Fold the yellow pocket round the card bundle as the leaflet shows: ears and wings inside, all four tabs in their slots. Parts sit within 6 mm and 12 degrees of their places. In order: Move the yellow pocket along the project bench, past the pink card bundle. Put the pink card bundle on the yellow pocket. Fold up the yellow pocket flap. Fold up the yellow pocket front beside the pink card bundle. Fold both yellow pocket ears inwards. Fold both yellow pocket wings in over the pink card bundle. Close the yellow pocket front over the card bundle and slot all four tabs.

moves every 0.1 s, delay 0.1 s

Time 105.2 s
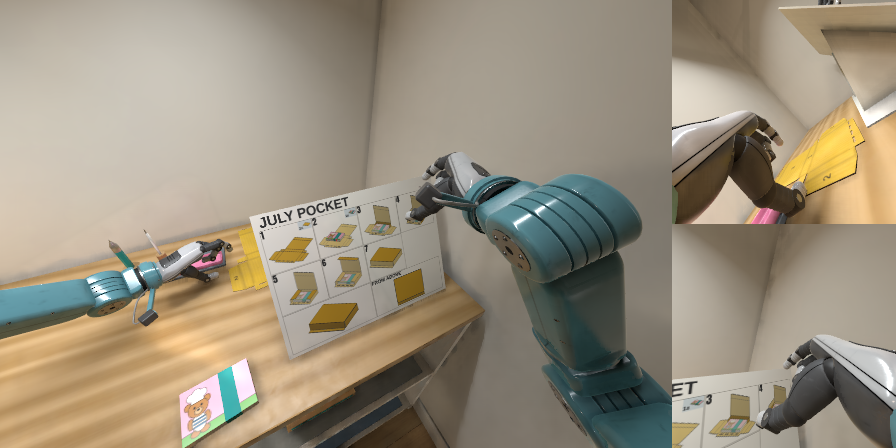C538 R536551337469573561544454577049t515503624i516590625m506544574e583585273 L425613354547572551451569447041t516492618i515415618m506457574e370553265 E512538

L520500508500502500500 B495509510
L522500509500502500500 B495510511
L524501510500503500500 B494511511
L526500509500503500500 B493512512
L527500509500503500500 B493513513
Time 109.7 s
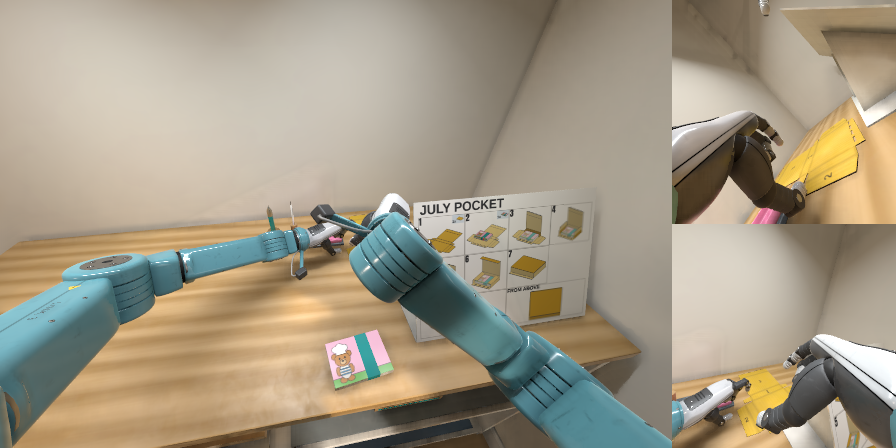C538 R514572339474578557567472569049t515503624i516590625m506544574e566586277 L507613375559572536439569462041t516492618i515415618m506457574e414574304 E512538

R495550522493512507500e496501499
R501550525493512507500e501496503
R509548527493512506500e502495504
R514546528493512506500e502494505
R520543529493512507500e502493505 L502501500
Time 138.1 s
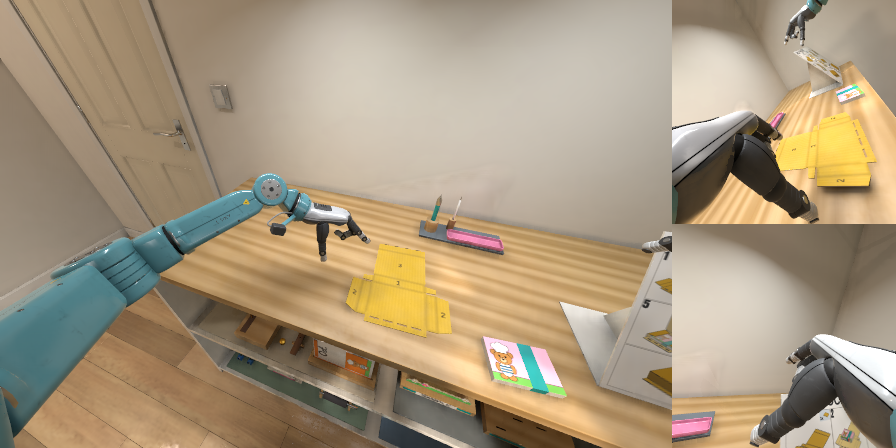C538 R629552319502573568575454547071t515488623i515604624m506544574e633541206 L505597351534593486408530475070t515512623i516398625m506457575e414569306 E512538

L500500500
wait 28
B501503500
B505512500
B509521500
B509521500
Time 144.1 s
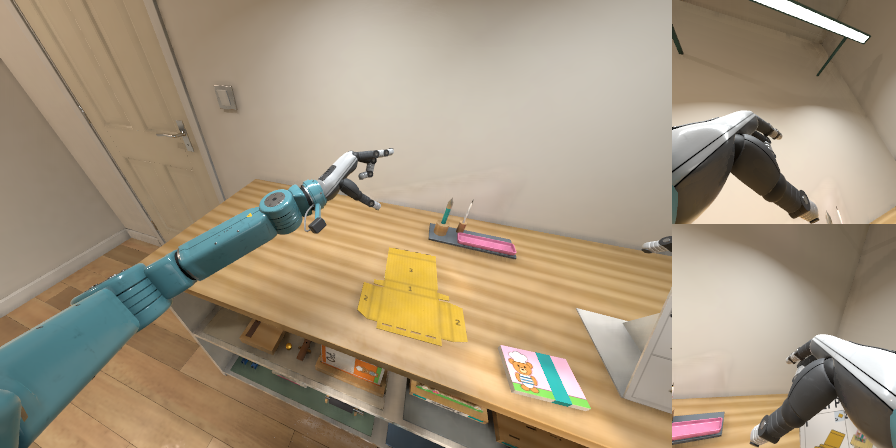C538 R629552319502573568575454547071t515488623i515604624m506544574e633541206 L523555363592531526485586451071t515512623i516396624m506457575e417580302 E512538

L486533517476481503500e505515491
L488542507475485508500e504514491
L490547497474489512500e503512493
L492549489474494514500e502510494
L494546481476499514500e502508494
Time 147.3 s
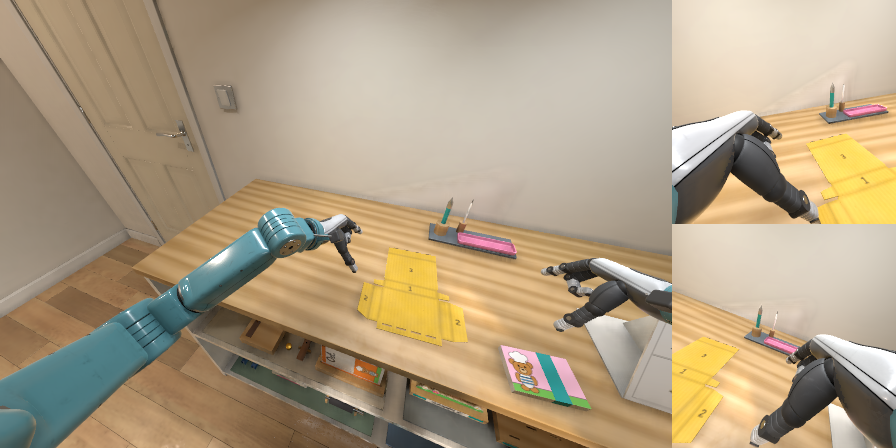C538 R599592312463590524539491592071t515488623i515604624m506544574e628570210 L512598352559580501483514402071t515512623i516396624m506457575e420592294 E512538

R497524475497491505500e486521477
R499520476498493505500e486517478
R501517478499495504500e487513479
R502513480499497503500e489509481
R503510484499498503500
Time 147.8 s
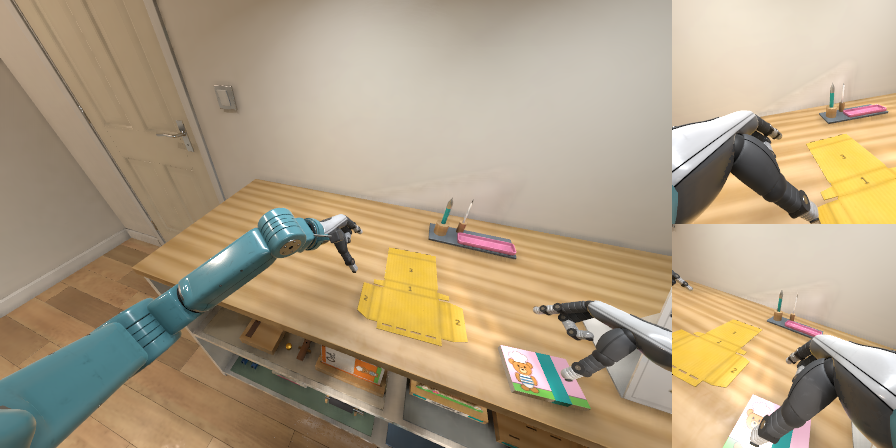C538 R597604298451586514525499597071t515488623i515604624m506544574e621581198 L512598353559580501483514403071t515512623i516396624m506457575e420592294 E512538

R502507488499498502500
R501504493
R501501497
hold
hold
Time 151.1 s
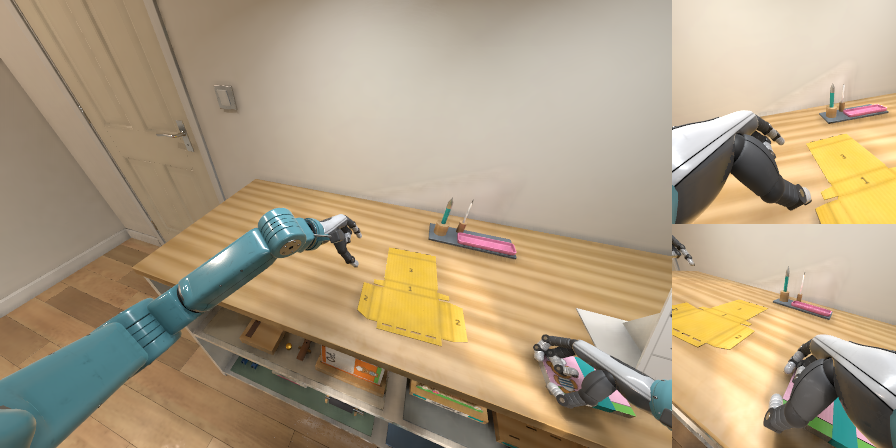C538 R598623293448585511522500598024t516520609i516574610m506544574e613588191 L512598352559581501483514402049t515497624i515409625m506456574e420592294 E512538

Rt499493506i500506506
Rt497498501i500501500
R500495500500501499500t499496505i500506508
R500488500500501498500t499491508i500511508
R504481500499501496500t502484507i500513507
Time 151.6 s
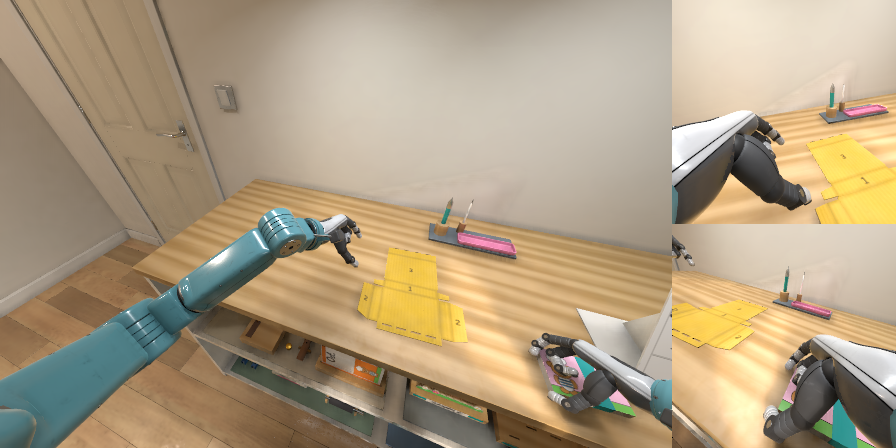C538 R598622293449585512523500597042t513509617i515586619m506544574e613588191 L512598352559581501483514402049t515497624i515409625m506456574e420592294 E512538

R509477499499502495500t501485503i500510501
R515478499499503495500t502488499i500509498
R521483498498503495500
R524489497498502495500t500497499
R524494497499502495500
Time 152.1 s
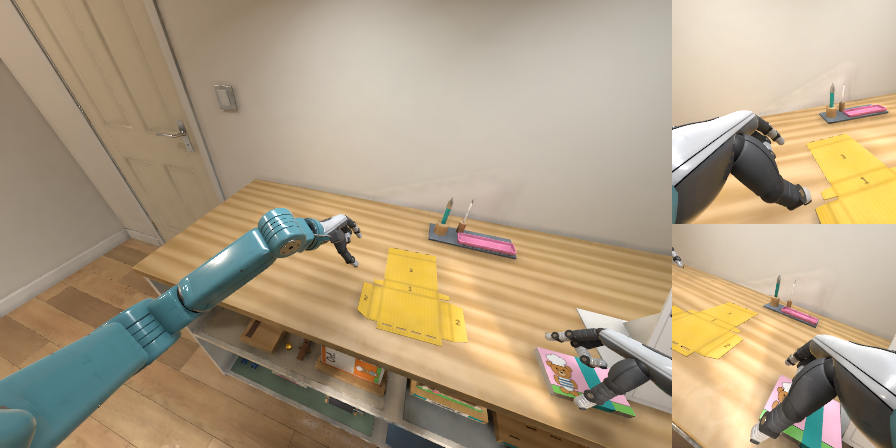C538 R604612292457589512526500596068t516489623i515600625m506544574e617583192 L512598352559580501483514403049t515497624i515409625m506456574e420592294 E512538

R522499497499502495500
R519502497499501496500
R512502498499501498500
R505501499
hold
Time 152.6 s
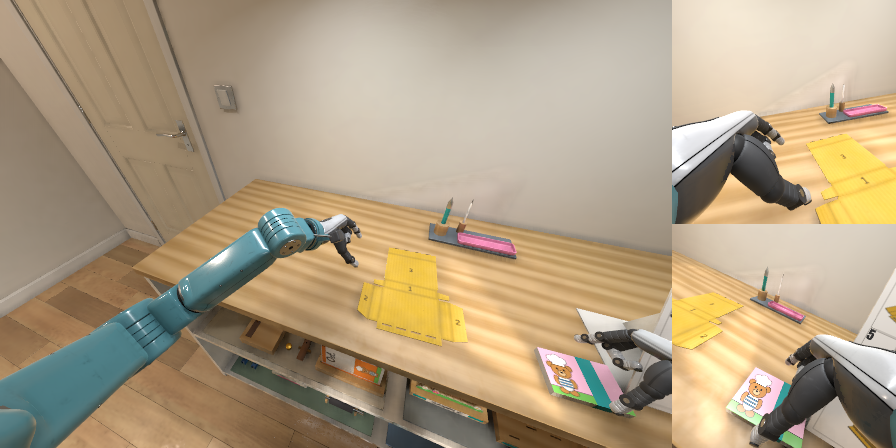C538 R615611291464592511529500596069t515488623i515601625m506544574e619580191 L512598352559581501483514402049t515497624i515409625m506456574e420592294 E512538

hold
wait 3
R500508500
R500516501t500503501i500502500
R500521501
R500522500
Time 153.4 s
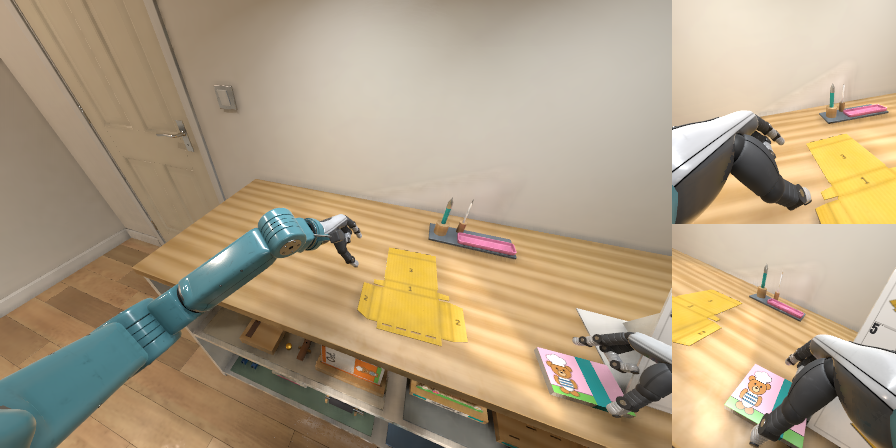C538 R615615291464592511529500596069t515488623i515601625m506544574e618581191 L512598352559581501483514402049t515497624i515409625m506456574e420592294 E512538

R500519500
R500514500
R500507500500500499500
hold
hold
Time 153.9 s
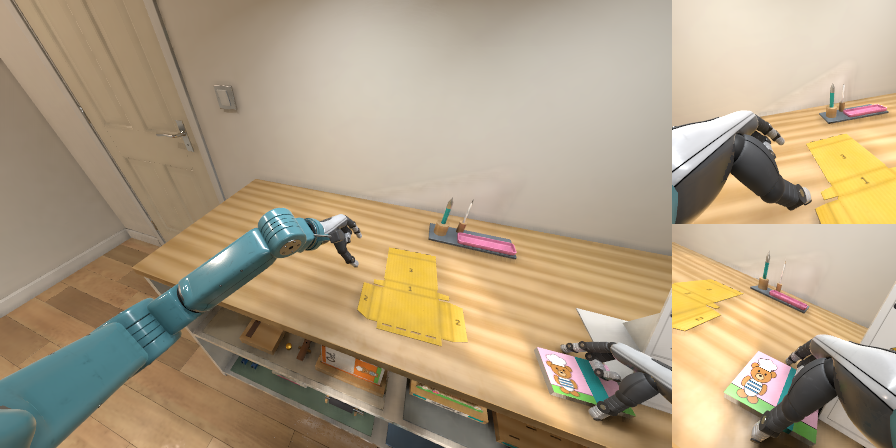C538 R615623291464593511529500596067t515491624i515602625m506544574e616584191 L512598352559581501483514402049t515497624i515409625m506456574e420592294 E512538

Rt500504501i500495501
Rt500510501i500489501
Rt500513499i500486496
Rt500510497i500489494
Rt500508499i500493498
Rt500514503i501487505m500500498
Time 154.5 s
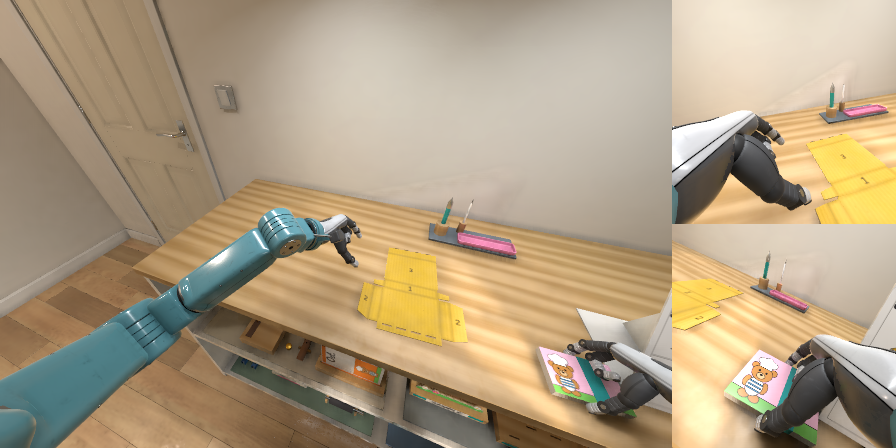C538 R615623291464593511529500596054t515499623i515592622m506544574e616584191 L512598352559581501483514402049t515497624i515409625m506456574e420592294 E512538

Rt501524503i502474505m500500497
Rt501528502i502470502
Rt501532498i502466497m500500497
Rm500500497
Rm500500497
Rm500500497
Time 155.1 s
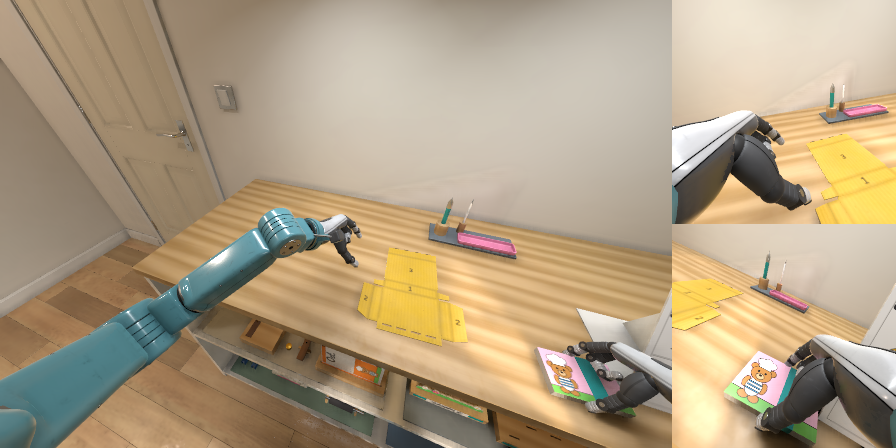C538 R615623291464593511529500596052t515500625i515591626m506544569e616584191 L512598352559581501483514402049t515497624i515409625m506456574e420592294 E512538

hold
R499499500m500500497
R498492501
R494483504i503469497m500500497
R479475512
R463472520500499500500
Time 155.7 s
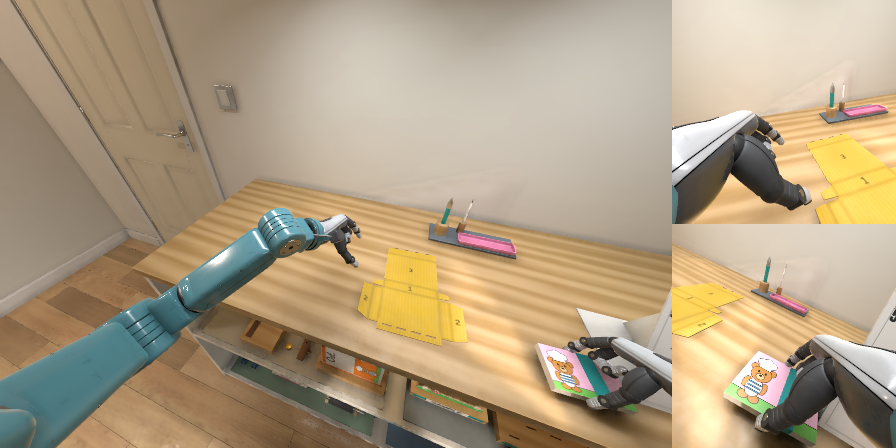C538 R613618292464593511529500596052t515500625i515590626m506544564e617583191 L512598352559581501483514402049t515497624i515409625m506456574e420592294 E512538

R452477525m500501499
R448485527
R447492528e496517543
R447496529e486527547
R446498529
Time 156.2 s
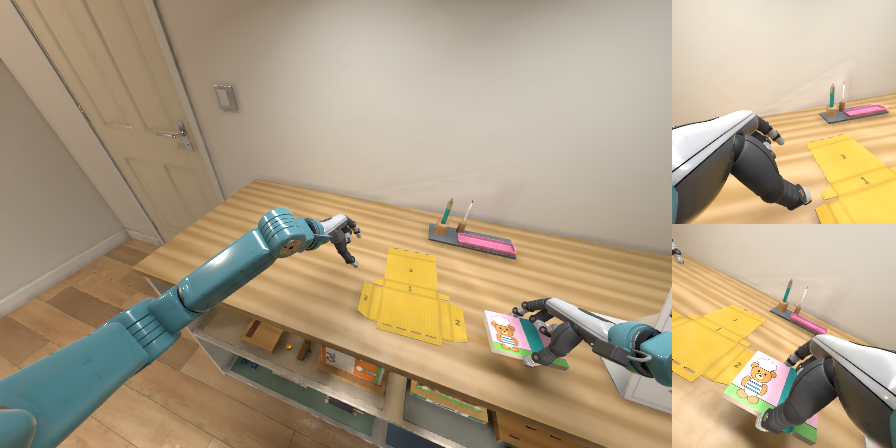C538 R587610306465593510529500596052t515500625i516590626m506545563e620585208 L512598353559581502483514402049t515497624i515409625m506456574e420592294 E512538

R446500529
R446503528
R447505527t503533498
R450507525
R455509522
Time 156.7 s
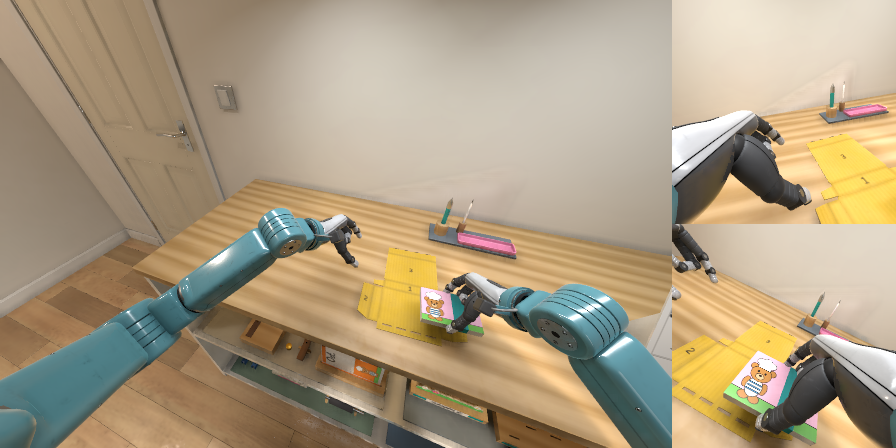C538 R558611321464593510528500596052t515500625i516591626m506545563e605599234 L512598353559581501483514402049t515497624i515409625m506456574e420592294 E512538

R464512517
R474514511
R486509506
hold
R500500500
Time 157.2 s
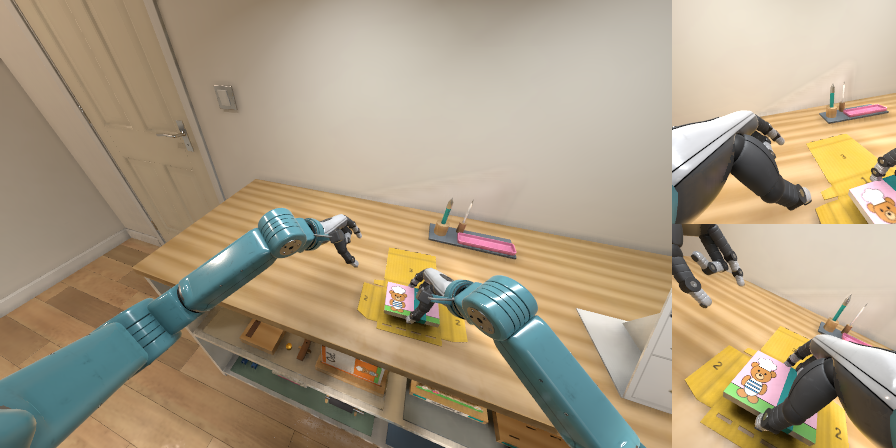C538 R543617328464593510528500596052t516500625i516591626m506545563e592604244 L512598353559581501483514402049t515497624i515409625m506456574e420592294 E512538

hold
R501500500500499500500
hold
R501502499t502526499i501474498
R500506498500501500500t502522500i500479499
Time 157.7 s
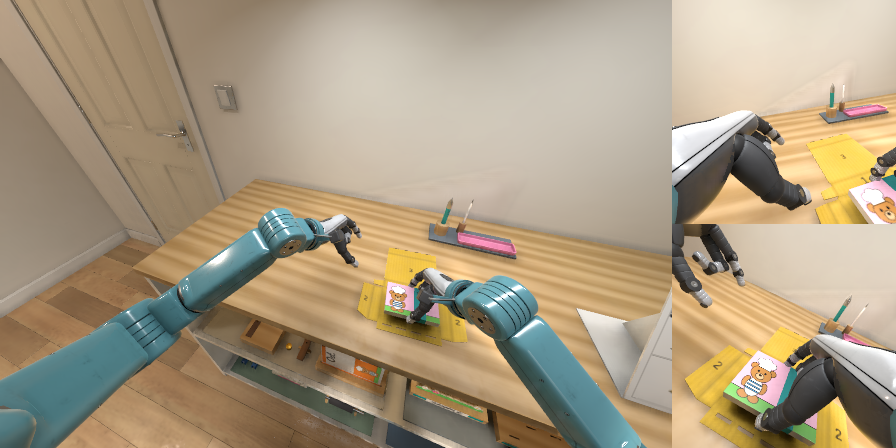C538 R543617328464593510528500596052t516500625i516591626m506545563e592604244 L512598353559581501483514402049t515497624i515409625m506456574e420592294 E512538

R500509498t502519500i500482499
R501510499t501517501i501484500
R501509499t500515500i501485500
R500507499t500514501i501486501
R500504500t500507501i500493501
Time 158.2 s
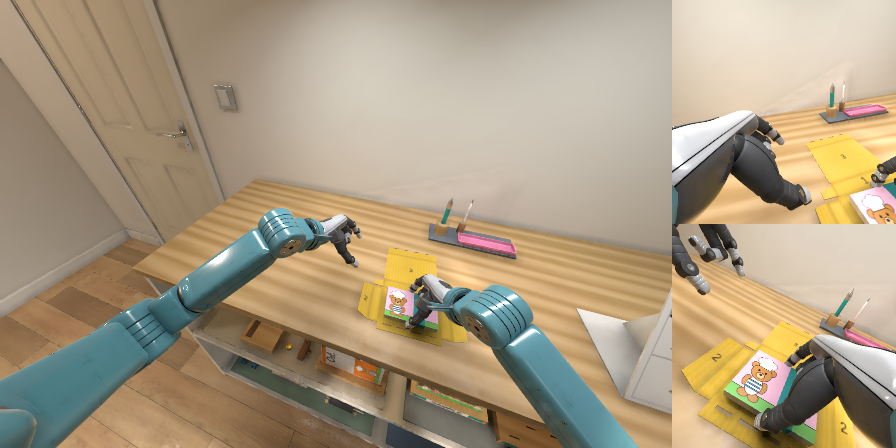C538 R544622327464593511528500596053t517500625i515591625m506545563e592605242 L512598353559581501483514402049t515497624i515409625m506456574e420592294 E512538

R500502500t500501500i499500500
Rt500499500i500501500
Rt500499500i500501500
Rt500498500i500502500
Rt500498500i500502500
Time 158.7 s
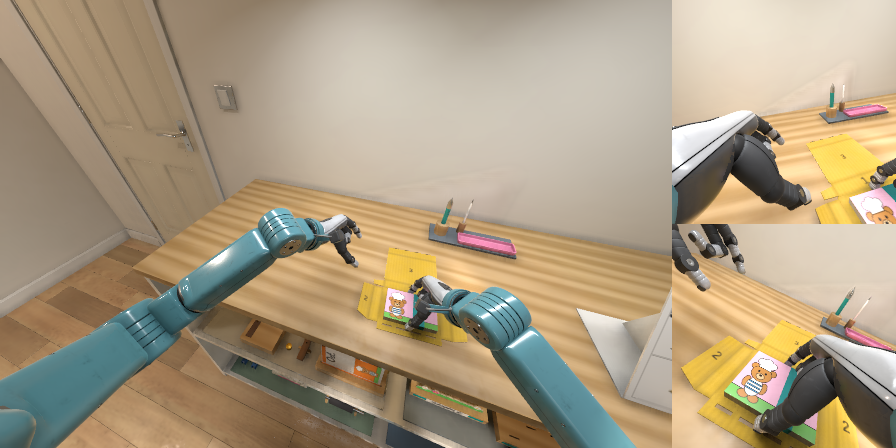C538 R544623327464593511528500596056t516498625i514594625m506545563e592605241 L512598353559581501483514402049t515497624i515409625m506456574e420592294 E512538

Rt500494500i500507500m500499504
Rt500496500i501506500m500498507
Rt499497500m500498508
Rm500500506
Rm500501504 L501502498500498499500
Rm500501503 L503506495499494497500
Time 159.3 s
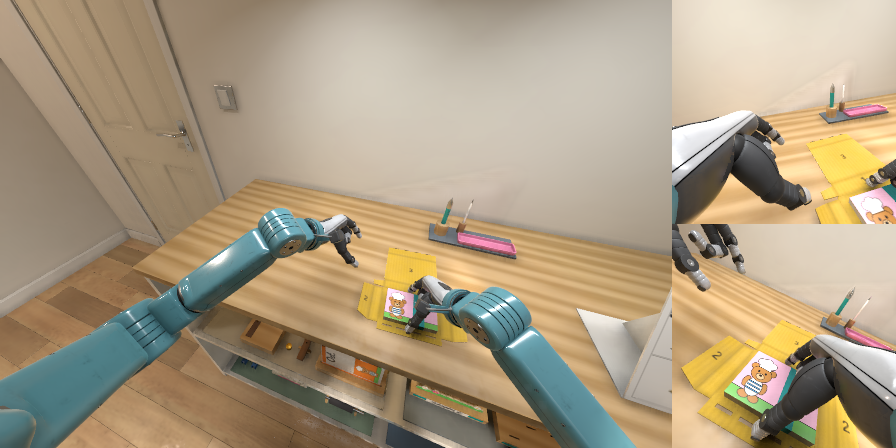C538 R544622327464593511528500596065t516492624i515601625m506543571e592605241 L512598353559581501483514402049t515497624i515409625m506456574e420592294 E512538

R501494500 L506510491499489494500
R504484499 L508514487499484492500
R509477510499499498500t500505500i500496500 L510516486498482492500
R515477531497497493500t500510500i500490500 L511516486498482491500
R517483549496496490500t500511499i500489498 L511516487498481491500
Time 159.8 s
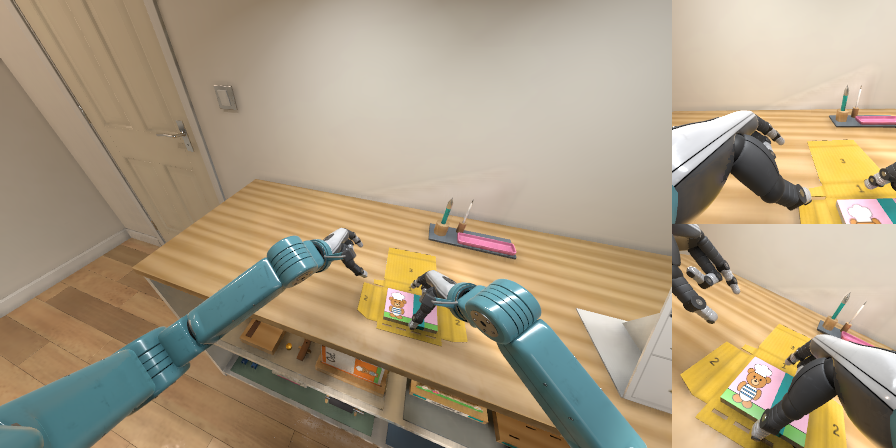C538 R546617328466593510528500596063t515493625i515600626m506544574e593603245 L515604348566574514506513401049t515497624i515409625m506456574e426602285 E512538

R516491556495495489500t500509495i500490493 L511517487499481491500e525521470
R514500558495495489500t500510489i500489485 L512518487499482491500e520514478
R513510558496495489500t501511487i500492490 L512520488498482491500e516508485
R511517554497496489500t500507497i500498501m500500499 L511521489498483491500e516507486
R509518546497496490500t499500497i500500498m500500501 L508521491499484492500e518508482
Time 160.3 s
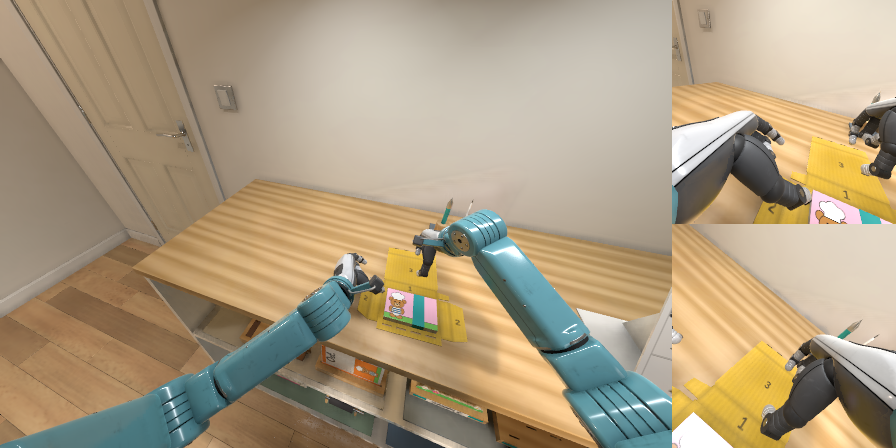C538 R554614357484599499519505598036t516511616i515580613m506544574e586588269 L522613342570563535541505409049t515497624i515409625m506456574e437611272 E512538

R506519534498496491500t499499497i500501499 L506519493499489495500
R503520522499497492500t500502494i501497496m500500499 L504515496
R501518512499498495500t500506496i500496499m500500497 L503510498500499500500
Rt500501498i500499497m500499500
R500503502501500499500t500500501i500500499m500500501 L501505500t496500500
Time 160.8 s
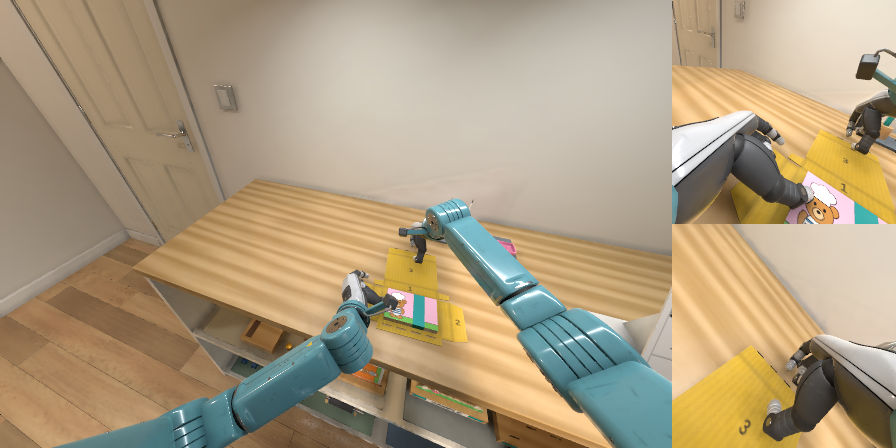C538 R558624372498600493514508599031t515515610i516579613m506544573e574576282 L525620339568557545555500417049t519497624i515409625m506456574e443614265 E512538

Rt500498498i500502497 Lt495500500
R500501500t500499501i500501500 L500504500500500501500t494501500
R500503500t500499498i500500497 Lt493501500
R500508499t500501500i500498499 Lt492501500
R499509497t500500498i500500498 Lt491501499
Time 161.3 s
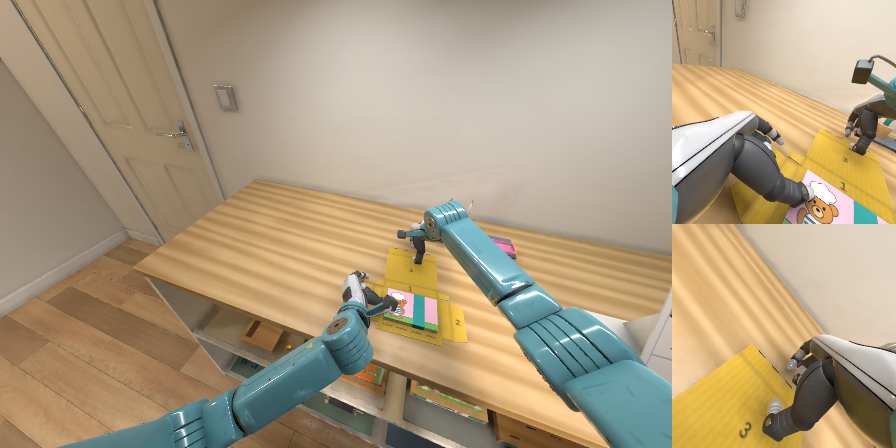C538 R558625373499600494514507599032t515515610i516579610m506544574e574577281 L525621339569557545555500417049t520497625i515409625m506456574e443614265 E512538

R499505495 Lt490501499
R499502493 Lt489501499
R498501493 Lt489501499
R498501495 Lt488501499
R499501497 Lt488501499
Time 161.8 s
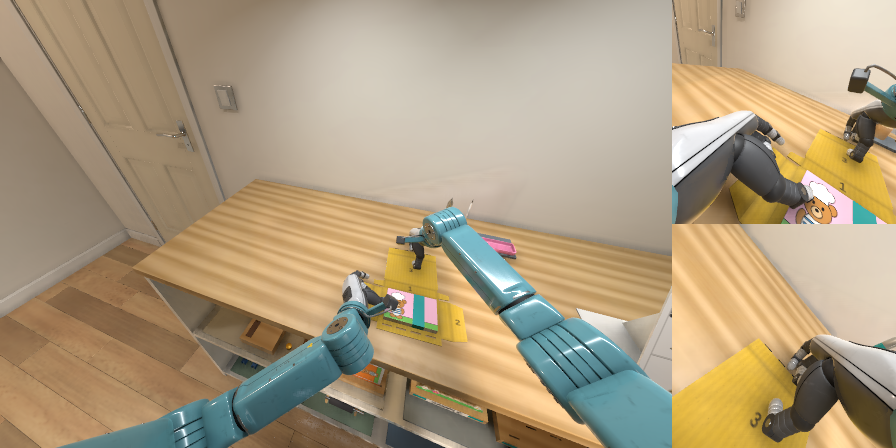C538 R557627370499600494514506599032t515515608i516579608m506544574e575580279 L525620339569557545555499417049t519497624i515409625m506456574e443614265 E512538

R500498498 Lt487501499
R500494499i500499500
R500488500 Lt487501499
R500483499i500498500 L499505500t486501499
R499479497i500498500
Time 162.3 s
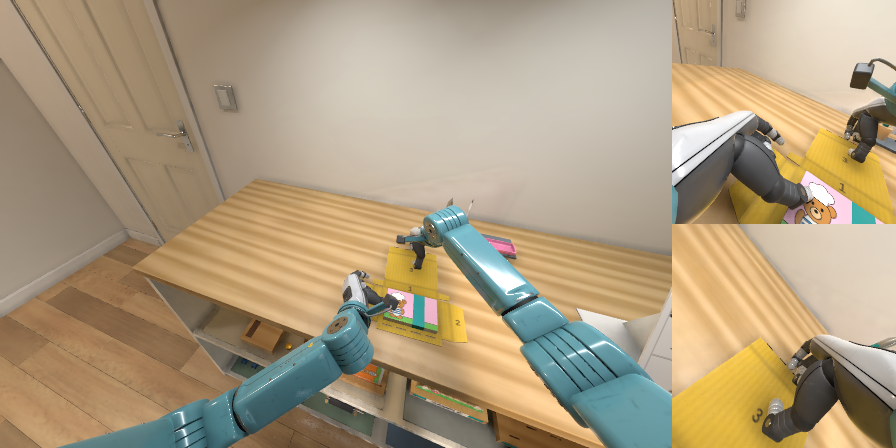C538 R557624369499600494514506599032t515515608i515580609m506544574e576580279 L525620339569556546556499417049t517497624i515409625m506456574e443614265 E512538

R498474494
R497470491i500497500 Lt486501498
R496468487 Lt486501498
R495468484e511494499 Lt485501498
R495470480i500496499
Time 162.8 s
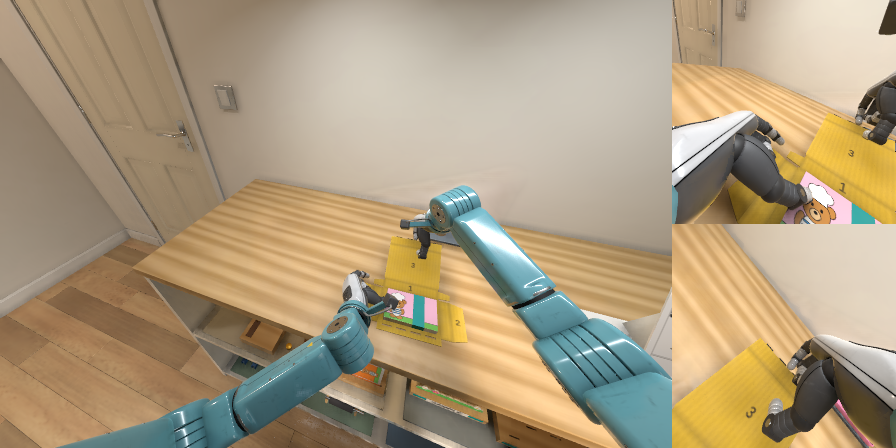C538 R556610365499600494514506599032t515515608i515581609m506544574e580578279 L525620339569556545556499417050t516497624i515409625m506456574e443614265 E512538

R494473479i501496499
R494479479 Lt487500498
R495486484
Lt488500499
hold
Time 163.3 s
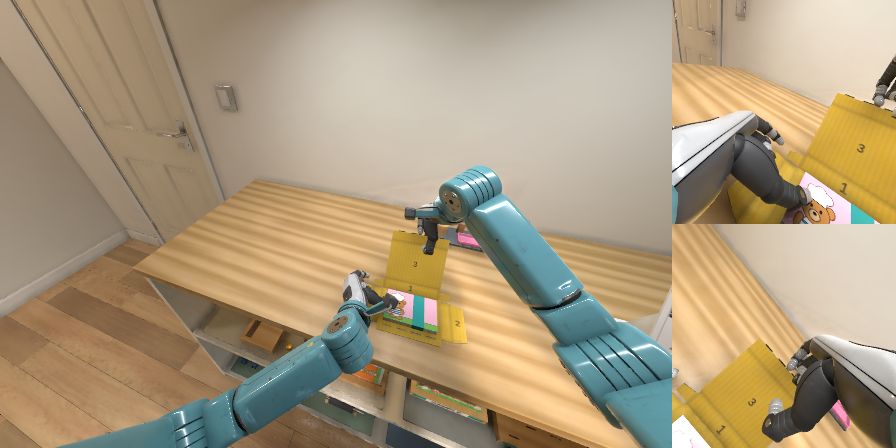C538 R553597355499600494514506599031t515515608i516579608m506544574e585578277 L525620339569556545556499417050t515498624i515409625m506456574e443614265 E512538

R500502500i500498500
Lt489500499
hold
R500503501 Lt489500499
R502509507
R505518515 Lt490500499
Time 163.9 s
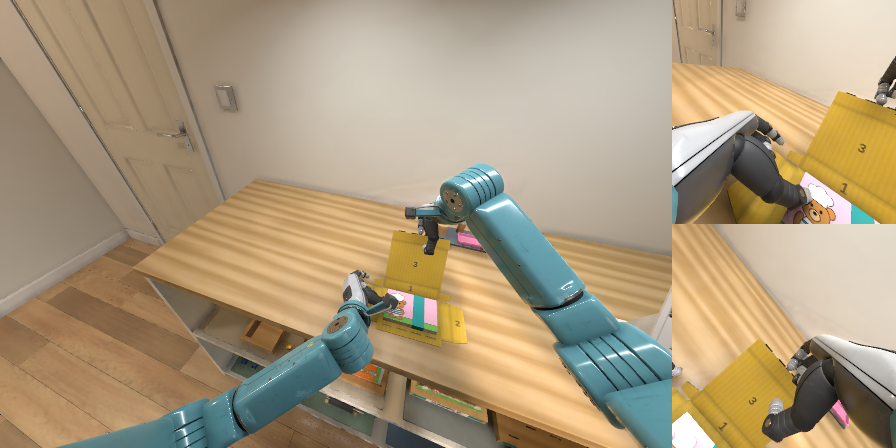C538 R553596355499600494514506599031t515515608i516578608m506544574e585577277 L525620339569556545556499417050t516498624i515409625m506456574e443614265 E512538

R507524521i500499501
R508526524499500500500
R508526525497500500500
R507526526495501501500 Lt491500499
R505528521494501501500i500501500 Lt491500500
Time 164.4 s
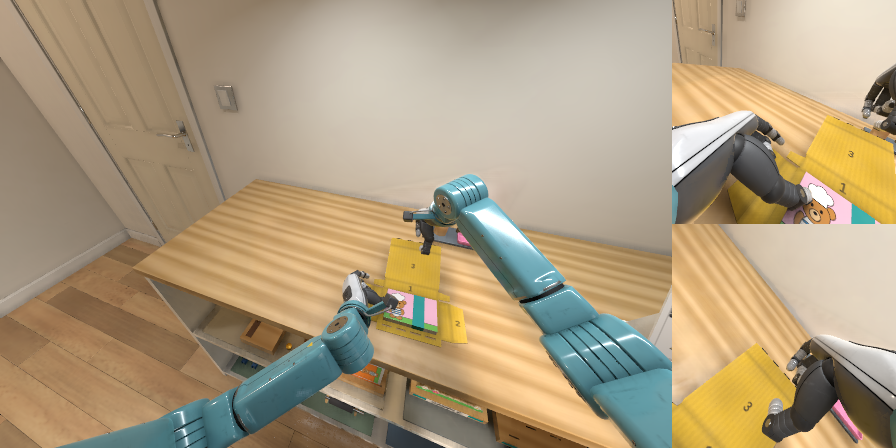C538 R556607365499600491514509599031t515515608i516578609m506544574e580576280 L525620339569556545556499417050t516497624i515409625m506456574e443614265 E512538

R504530515494501501500
R503531508496500500500
R500530501498500500500
R499523496499500500500 Lt491500499
R499513494
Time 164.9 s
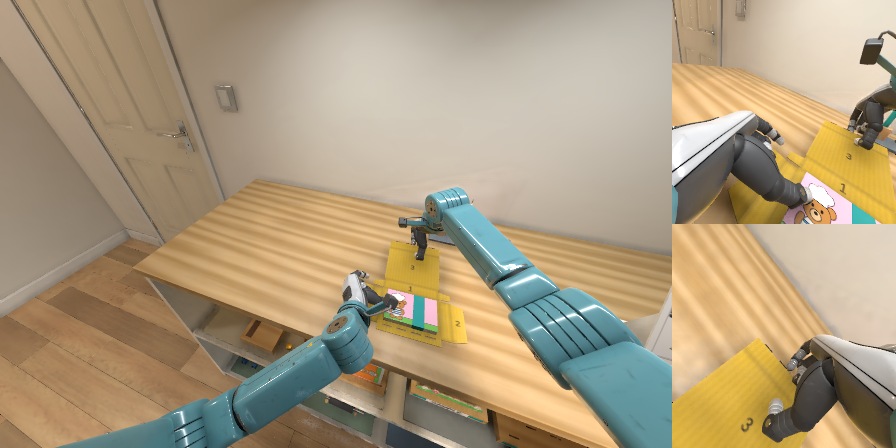C538 R557622370497598482515519597031t515515608i516579609m506544574e571571285 L525620339569556545555499417050t517498625i515409625m506456574e443614265 E512538

R499506493502500500500
R498505492505500499500 Lt492500499
R498505494512500498500
R499505496517500497500
R499505497517500497500t501499501i500499499
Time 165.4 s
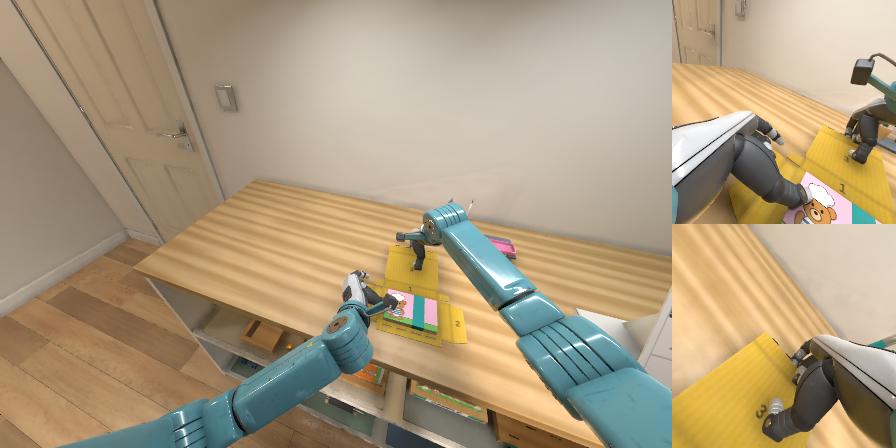C538 R557626367499600490515510598031t515515607i516580609m506544574e576581279 L525620339569556545555499417050t517498624i515409625m506456574e443614265 E512538

R499503497516500498500e516520480
R499502496514500498500
R499502495513500499500t502497501
R498502494509500499500t502495502i501498498
R497502492505500499500i500497498 Lt492499500
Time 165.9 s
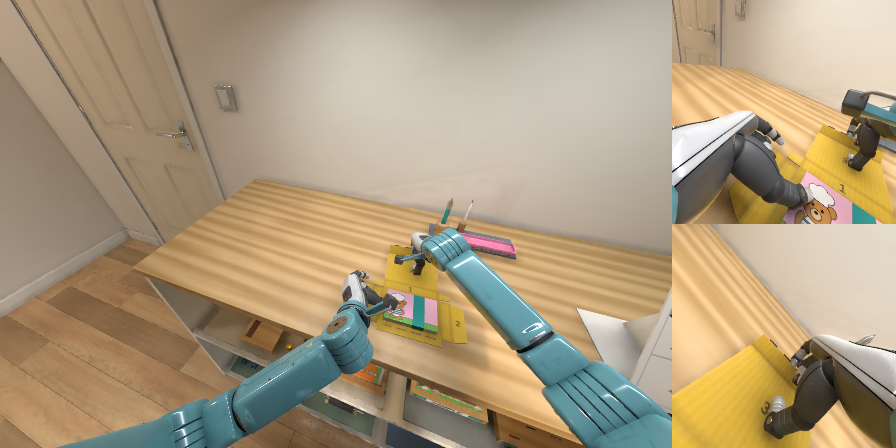C538 R556625367503598517515482597029t515518607i515581609m506544574e583590269 L525620339569556545555499417050t517498624i515409625m506456574e443614265 E512538

R497502491t502493502
R497503491500500500500
R497503491495500501500t501494501i500496498
R497502491489500502500t501494501i501495498
R497502493487500502500
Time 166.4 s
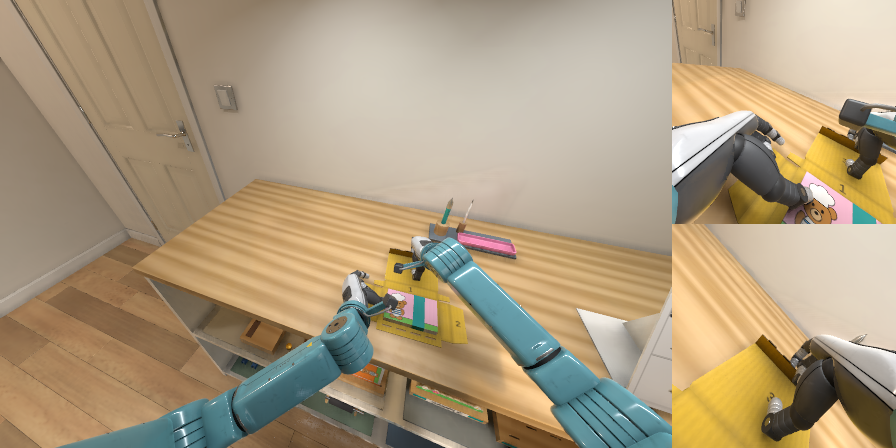C538 R555625362503598518515482597033t516514608i515581608m506544574e585592266 L525620339569556545555499417050t517498625i515409625m506456574e443614265 E512538

R497503494486500502500t500499500i501494499
R498503495490500502500t499503499 Lt492498499
R498502498t499504499i501493499
R501495504497499500500i501494500
R503487511496499500500i500495500 Lt492498500
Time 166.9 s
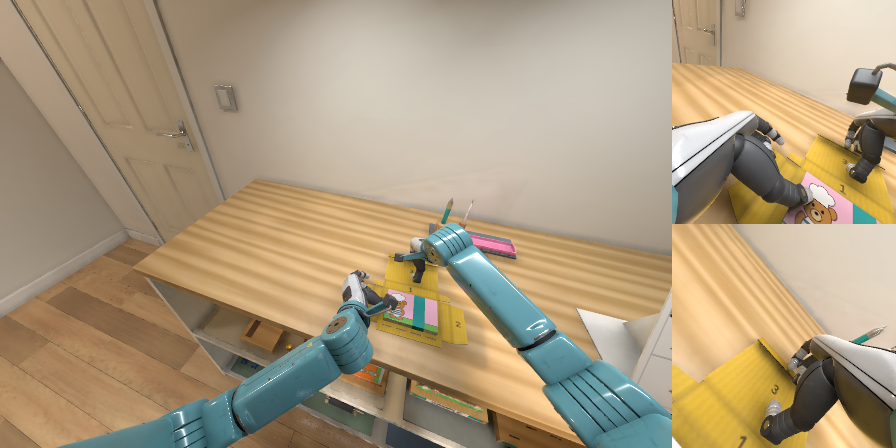C538 R554625359500600501516499599033t516513608i516578607m506544574e583589270 L525620339569556545555499417050t517498624i515409625m506456574e443614265 E512538

R508480516495500501500 Lt492498500
R513476516495500502500i500499501
R526476503497501510500t499495508i499508510
R539479486499502521500t500491514i499516518 Lt492497500
R545488472500503528500t496490515i499512515
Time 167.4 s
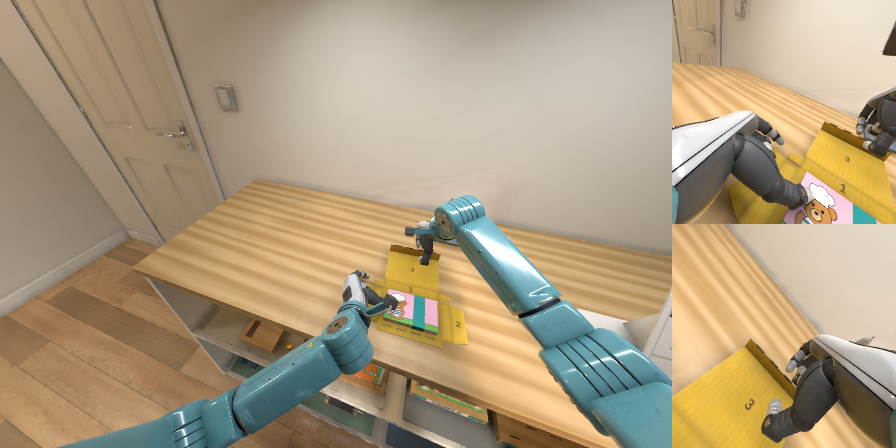C538 R560615364493600493515508599031t516514609i516576610m506544574e584581276 L525620339569556545555499417050t517498624i515409625m506456574e443614265 E512538

R542497465500503529500t501494509
R531509465500502528500i500502502
R520518467500502527500t502500501e520521460
R508524474500502523500t500499500i500502500
R499524483500502519500
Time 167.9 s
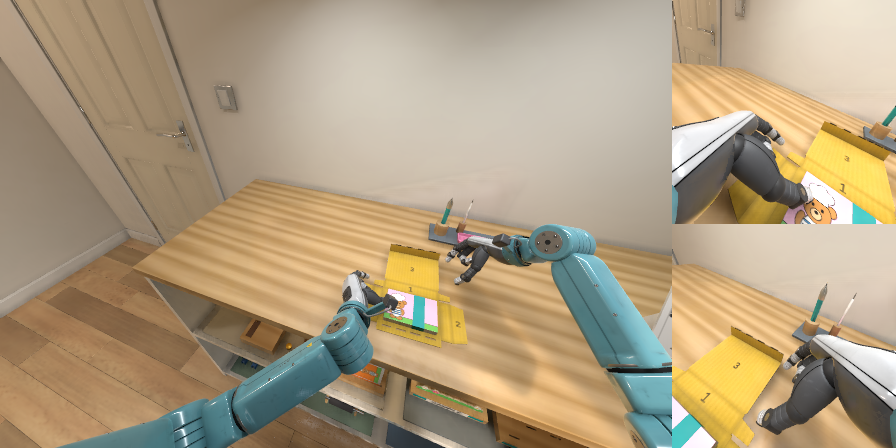C538 R576615347446584495514515598048t516504624i515590626m506544574e600591256 L525620339569556545555499417050t517497625i515409625m506456574e443614265 E512538

R496518491499501512500
R498508497499500505500
hold
R500500501
hold
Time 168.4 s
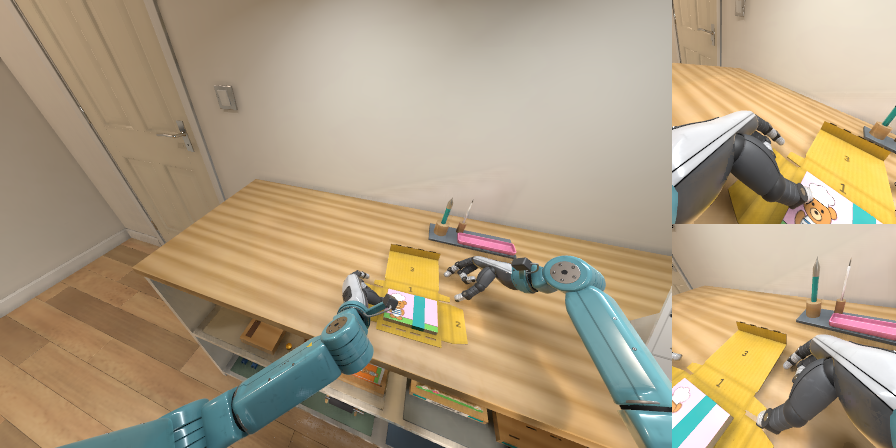C538 R575621342431572496512518598049t515503624i515591625m506544574e600596250 L525620339569556545555499417050t517497625i515409625m506456574e443614265 E512538

hold
R502501518
R503501533
R494501528 Lt492498499
R485501513
R482500502
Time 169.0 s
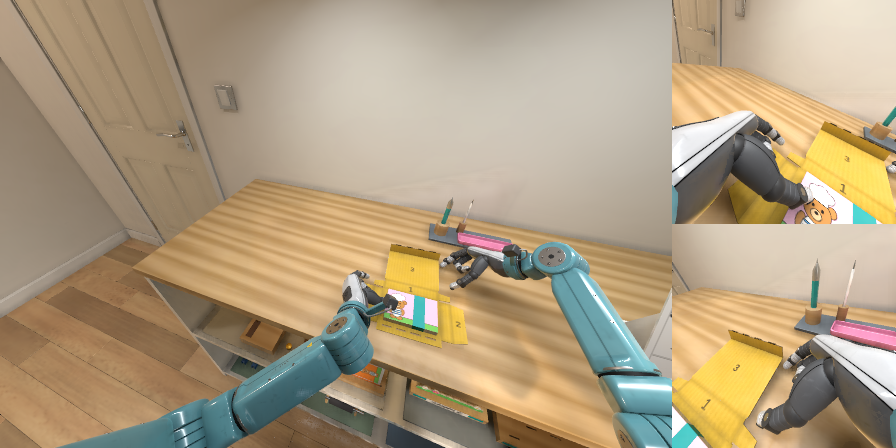C538 R575621351431572495512518598049t515503624i515591625m506544574e596591259 L525620339569556545555499417050t517498624i515409625m506456574e443614265 E512538

R482500494
R484501480
R487500467
R490498466501500501500
R491496471501500503500
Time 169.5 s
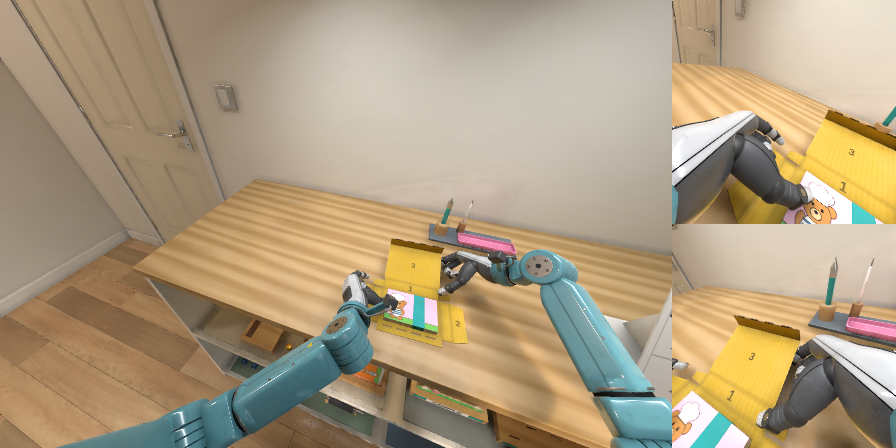C538 R566621344431572496513518598049t515503624i515591625m506544574e596597252 L525620339569556545555499417050t517497624i515409625m506456574e443614265 E512538

R492496475501501504500 Lt492497500
R492497477502501504500
R494494481504502504500
R494491485505504503500i501499501
R494493485506505502500
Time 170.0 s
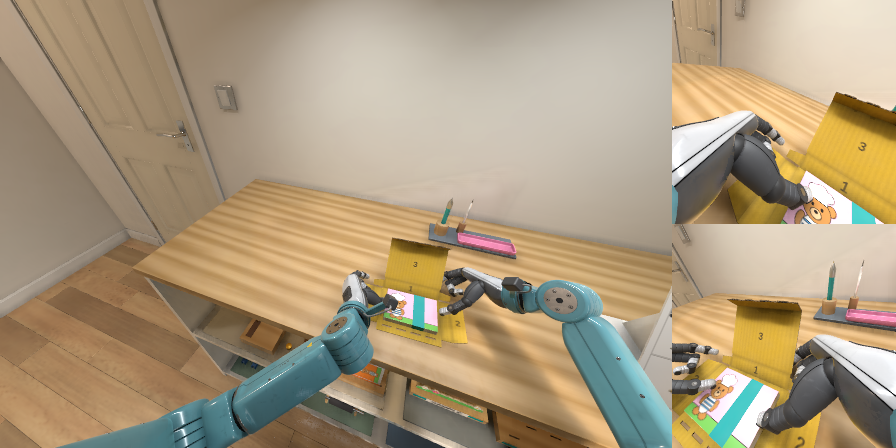C538 R562618331427568501515514598049t515503624i515591625m506544574e598603237 L525620339569556545555499417049t517497624i515409625m506456574e443614265 E512538

R493495484506506501500
R493498484506507500500i501498500
R493501486506507499500
R493504488506506499500
R494506489505505499500i500497500
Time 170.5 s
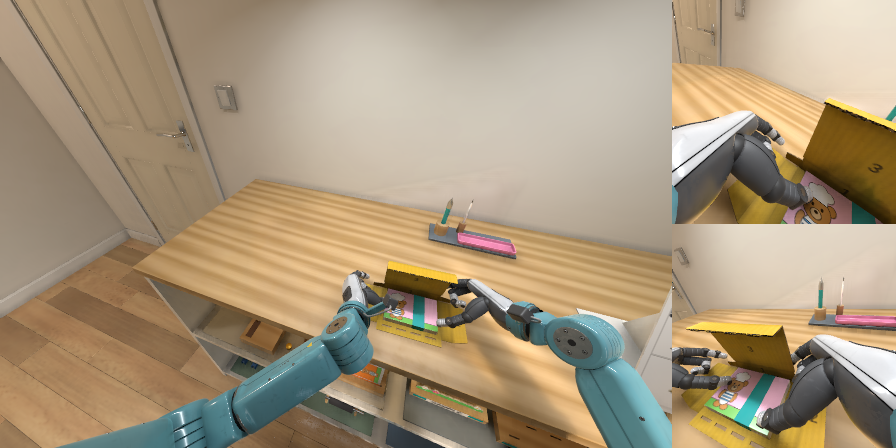C538 R558616324428567517526503596050t515503624i516592626m506544574e596608223 L525620339569556545555499417049t517497624i515409625m506456574e443614265 E512538

R496506492503503499500
R498506495501502499500
R499505497i499497500
R499503499500500500500
R501498505
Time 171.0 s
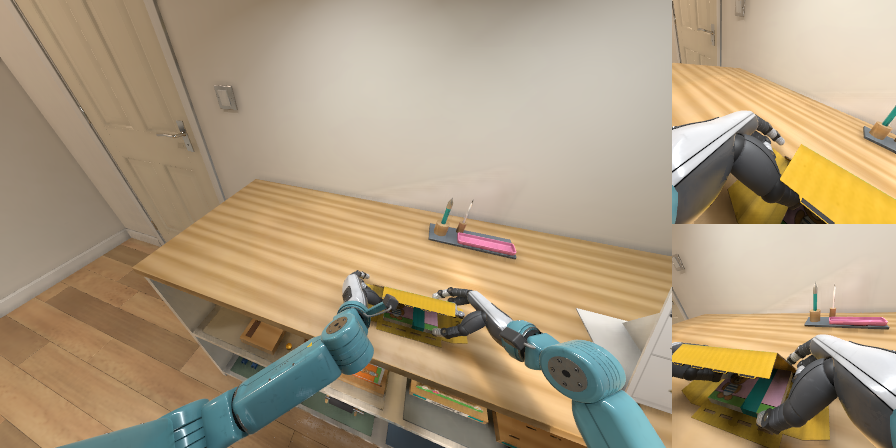C538 R557618320430567526532497595050t515503624i516593625m506544574e592610216 L525620339569556545555499417049t517497624i515409625m506456574e443614265 E512538

R504493510i499494500 L499504501
R507492513497498499500i499495500 L498497502t492497500
R509494514495496498500 L496490503500502503500
R511497514494496498500i499499500 L494488508498513505500e481491521
R512498512493496497500i500501500 L493490512495525507500t501501500e465482537
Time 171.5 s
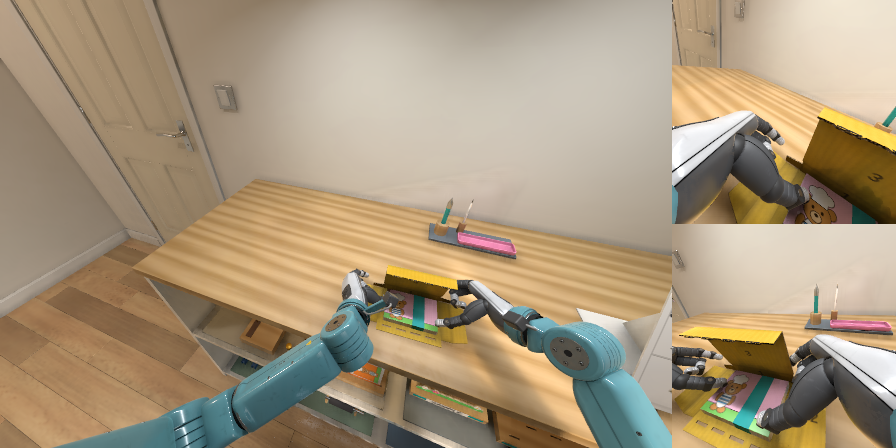C538 R559615325430569521529500596048t515503624i515588625m506544574e595608223 L524618339569558544555500416047t511495624i515409625m506456574e443614266 E512538

R512500511494495497500i500503500 L495494513494531508500t504502500
R513503510494495497500 L499499512494533509500t505503500
R513506507494495498500 L501503509493533509500
R512507504494496498500 L501505506493533508500
R510508501494496497500 L500506503493531507500
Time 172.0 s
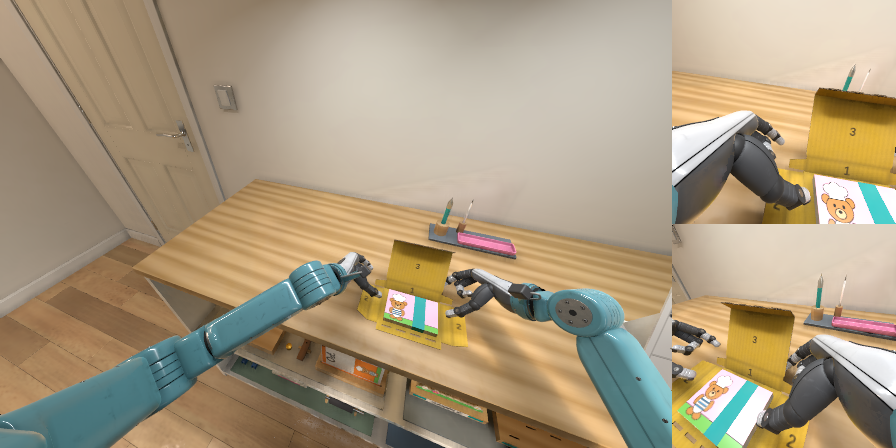C538 R566616330432573507521510597049t516503624i515590625m506544574e601602234 L523618343570571500506494400049t514497624i515409625m506456574e427601286 E512538

R508509499495496497500 L500505502494528507500
R505508498496496498500 L500504502495525506500
R503507497496497498500 L500503501496520505500
L500502500497512503500
hold
